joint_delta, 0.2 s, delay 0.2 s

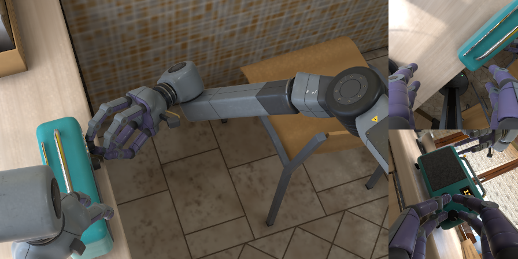R joints 63 50 -105 58 28 81 66, 724 -244 963, 25 95 20, 28 -27 92, 1, tips 22 -13 172, 22 7 171, -22 19 175, -22 -21 175. L joints 91 23 -73 76 -93 107 -37, 620 -3 1125, 0 0 -100, 0 -100 0, 151, tips 22 88 176, 22 -88 176, -22 -88 176, -22 88 176. Torso joints 643. Camera 388 82 1961, 16 -40 -90, -89 -44 4

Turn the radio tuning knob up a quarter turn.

R474495515514560508574501t500500499i500500500m500487495r500514495
